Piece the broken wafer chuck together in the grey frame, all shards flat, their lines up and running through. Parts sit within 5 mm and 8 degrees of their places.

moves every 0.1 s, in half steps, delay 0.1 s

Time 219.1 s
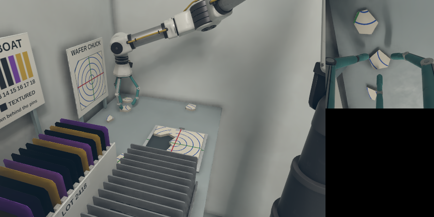C528 R454624499500600500567500426059t500464699i531518699m469518699e539519474

R504502497
R502508498
R502518498
R502524500
R504522499
R504516497
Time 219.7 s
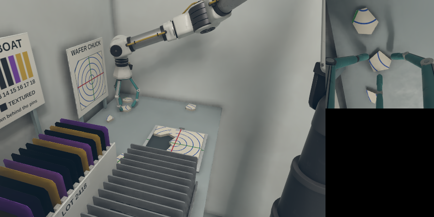C528 R454627499500600500567500426059t500464699i531518699m469518699e538521473

hold
hold
R504498499
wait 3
Rt500502500i498499500m502499500
Rt500504500i496498500m504498500
Rt500504500m504498500
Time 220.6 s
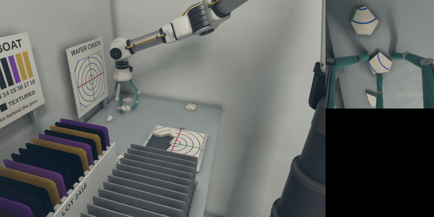C528 R454629500500600500567500426058t500464699i531518699m469518699e537523471

Rt500504500i496498500m504498500
Rt500504500i496498500m504498500
Rt500504500i496498500m504498500
Rt500504500i501500500m500500501
Rt500503499i496498499m504498499
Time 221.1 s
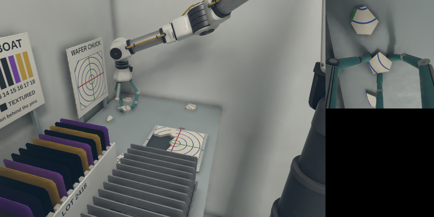C528 R454629499500600500567500426047t500471699i526515699m474515700e537523471

Rt500507498i489494497m512493496
Rt500512497i483490495m519489494
R504492497t500512497i483490495m519489494
R504480497t500512497i484492496
R507466493500502500500
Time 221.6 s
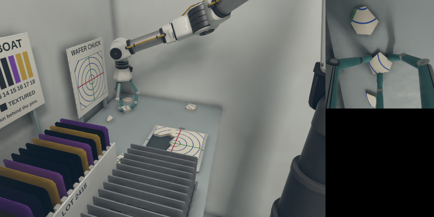C528 R454629499500600500567500426043t500473699i524513699m475515699e537523471

R522452472500516500500i484493496
R540446445500532500500m518488494
R562456417500544500500
R574472397498552500500
R581486386498556500500
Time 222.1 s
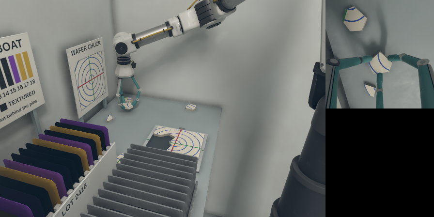C528 R458622493500600501557501418043t500473699i524514699m475514699e545516479

R582492383498558500500
R582494381498560500500
R582496383498560498500
R582496381498560498500
R582498383498560498500
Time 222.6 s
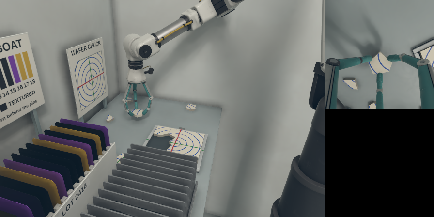C528 R474620471499600501521501402043t500473699i524514699m475514699e556507486

R582498383498558500500
R582498383498558500500i484494496m518489495
R581496386498558500500
R577498388498558500500
R571502399500552500500
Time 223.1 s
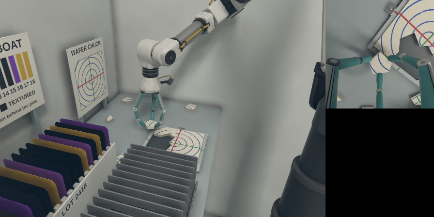C528 R490620448499600500481500402043t500473699i524515699m475514699e564509486

R559508415500544500500
R541514443500532500500
R523518466500520500500
hold
hold
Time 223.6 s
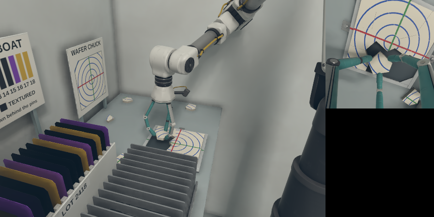C528 R500622433499600500454500411043t500473699i523515699m474514699e571520482

R502502498498502500500
hold
hold
R502498498500500500500
hold
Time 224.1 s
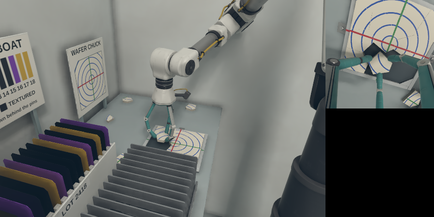C528 R500624432499600500452499412043t500473699i523515699m474514699e572521482

R500502498
R498508498502498500500
R498516498502496500500
R500520498
R500518498500496500500
R500514498500496500500
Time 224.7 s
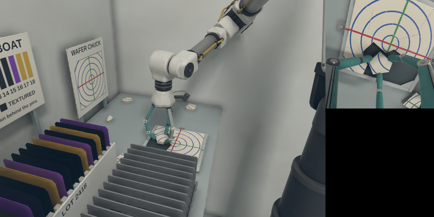C528 R500626432500600500453500412043t500473699i523515699m474514699e571523481

Ri485492496m519490494
hold
hold
hold
hold
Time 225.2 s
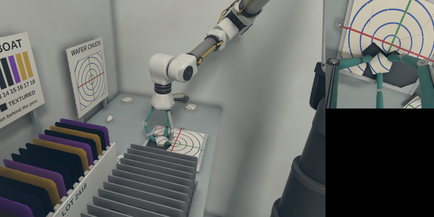C528 R500628432500600500455500411043t500473699i524514699m475515699e571524480

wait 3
R502500500t500505499i492497498m510494497
Rt500499500i500500501m500500501
Ri501500500m499500500
Rt500499500i501501500m499501500
Rt500498500i501501500m499501500
R502498498t500497500i502501500m498501500
Rt500497500i502501500m497502500
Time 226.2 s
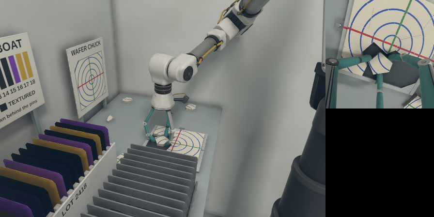C528 R500628433500600500455500411048t500470699i526515699m473516699e571524480

Rm496502500
hold
hold
R499496496501498494500m501500500
R498492490501492484500
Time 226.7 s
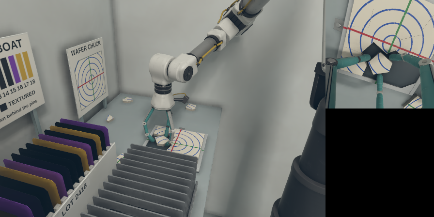C528 R500628432500600500455500411054t500468699i528516699m469518699e571524480

R497488484504486473500m501499500
R497486480503482467500i501501500
R499486484503484469500t500499500
R505488493
R515492504t500498501i501500500
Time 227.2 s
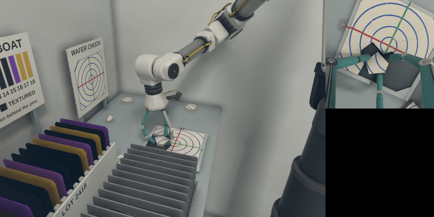C528 R500627430517598503464509407054t500467699i528517699m470517699e562527477

R523494515
R528496520i501500500
R528498522
R524498520
R519498515
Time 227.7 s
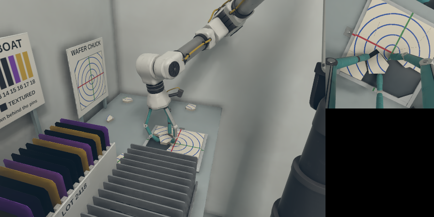C528 R504626433520598503465510407056t500466700i529517699m470517699e562525479

R514498510
hold
hold
hold
R499484504t500497500i503501500m498501500
R492472515m497502500
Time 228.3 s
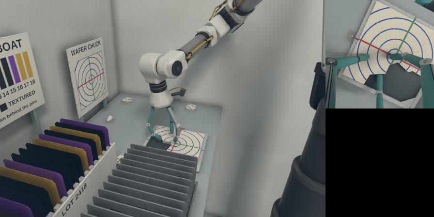C528 R506626435520598503465510407056t500466700i529517699m470517699e563522481

R473468547500498500500i502501500
R452472579498496502500m499501500
R438482605499494504500e485454519
R430488619497492507500e486458516
R429492625497490509500e486466512
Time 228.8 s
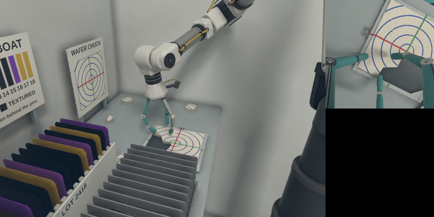C528 R500622445519598503467509406061t500463700i532518699m467519699e561515484

R425492626498488511500e483474507
R425492626498488511500e482484503
R427492623498488511500
R435494614498488511500
R443494598497490509500
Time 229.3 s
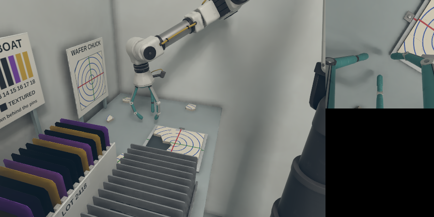C528 R485621470513599502474505404061t500463700i532518699m467519699e558510485

R459494573499492506500
R473494549
R488496526
R496496511
hold
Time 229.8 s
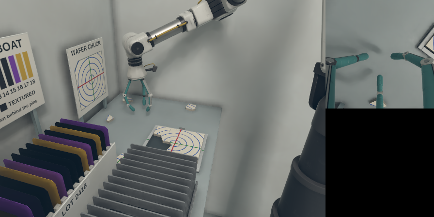C528 R476621485510600501478503402061t500463700i532518699m467519699e554511484

R502496500
R504496499500500502500
hold
hold
hold
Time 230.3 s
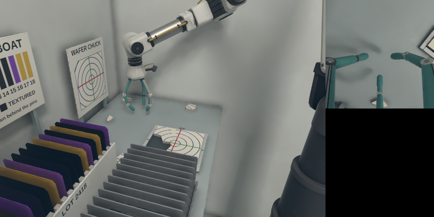C528 R476621486509600501478503402061t500463700i532518699m467519699e554511484

R502496498
hold
Re498510498
Re498510502
Re499510506
Re499510508
Re500508510
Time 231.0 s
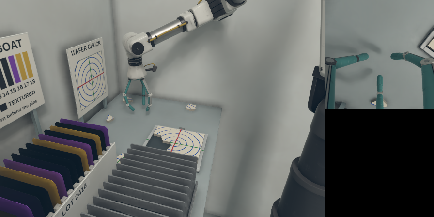C528 R475621486509600501478503402061t500463700i532518699m467519699e554511485

R504494499e500508512
Re498508512
Re498506512
Re496504511
Re494502511
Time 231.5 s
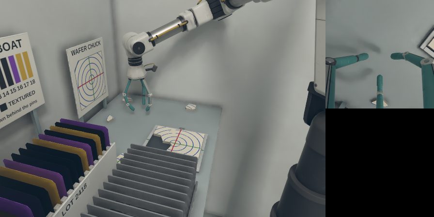C528 R475621486508600501478503402061t500463700i532518699m467519699e555511488

Re495504509
R504496497e499514508
Re511540504
Re515552504
Re518566501
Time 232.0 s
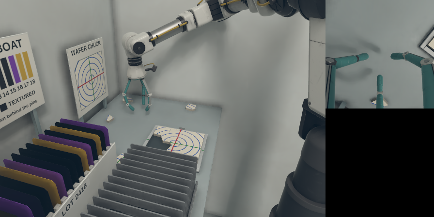C528 R475621486509600501478503402061t500463700i532518699m467519699e555513490

R504496497e514558502
R504498497e508546501
Re500528500
hold
hold
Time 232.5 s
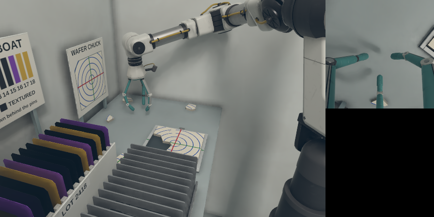C528 R475621486509600501478503402061t500463700i532518699m467519699e559524490

hold
hold
Re504516497
Re507546491
Re510570484
Re511582478
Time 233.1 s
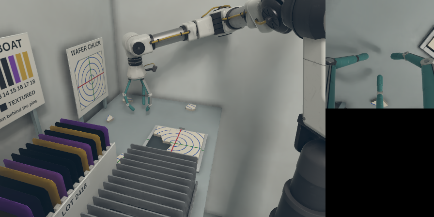C528 R475621486509600501478503402061t500463700i532518699m467519699e560527489

Re508588472
Re505592467
Re502592461
Re498576464
hold
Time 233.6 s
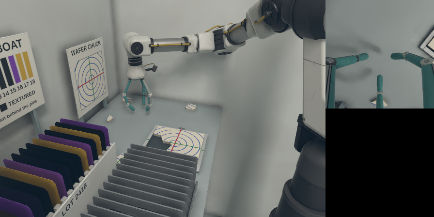C528 R475621486509600501478502402061t500463700i532518699m467519699e562544484

hold
R504498499502500500500
hold
hold
hold
R494496511500498502500
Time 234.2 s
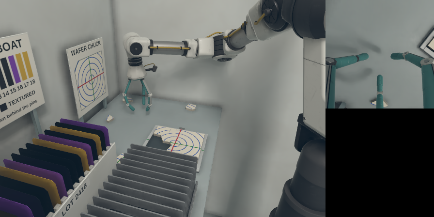C528 R476621486509600501478503402061t500463700i532518699m467519699e562550481

R484496529
R469496558499496504500
R455496584499494504500
R444496604499492506500
R438496615499490508500
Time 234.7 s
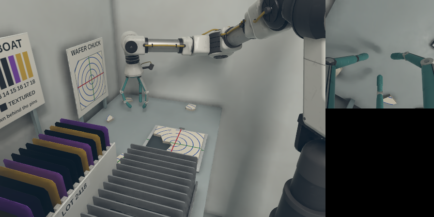C528 R470621495507600501481502402061t500463700i532518699m467519699e558547482

R438494617499490508500
R440494615502490510500
R446496604502492510500
R454502589501492508500
R469508560
